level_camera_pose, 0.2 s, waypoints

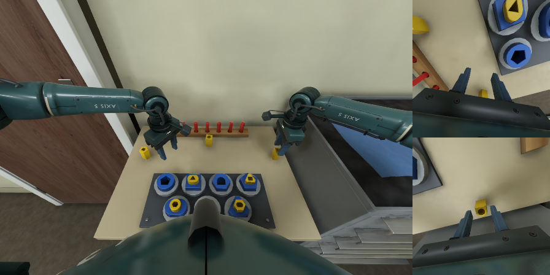R 280 449 382, 0 100 0, 6 0 100, 41. L -135 432 351, 1 100 1, -57 1 -82, 47. Base. Head 0 46. Camera 512, 0 72 70, 100 0 0
R570612345500600500506500600041 L466608338501600501443501418047 B500500500 E500500

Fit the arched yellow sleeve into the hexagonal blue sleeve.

L452608343500600501450500413047
